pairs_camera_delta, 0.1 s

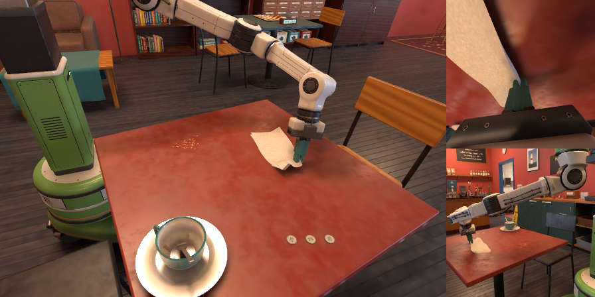R 237 30 793, -12 94 32, 99 10 8, 2. Camera 1249, 3 -81 -59

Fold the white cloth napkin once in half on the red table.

position x=+1 y=-3 z=+4 rotation rx=+0.5 ry=-0.1 rz=+0.1 grip=-2
